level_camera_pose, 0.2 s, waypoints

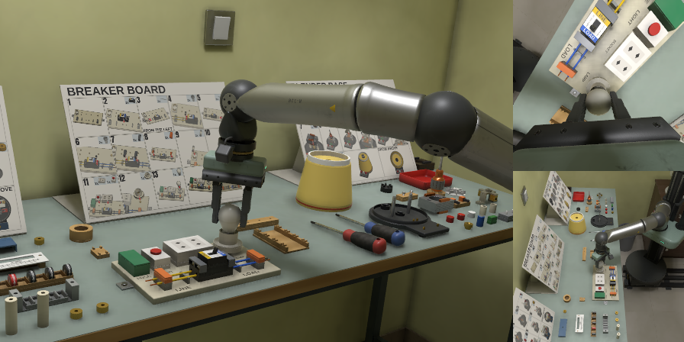R -14 422 1174, -2 100 -1, -99 -2 15, 42. Camera 500, 2 27 96, 100 -9 0
R496606543498600499401498515042

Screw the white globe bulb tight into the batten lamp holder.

R497607543498600499401499515032
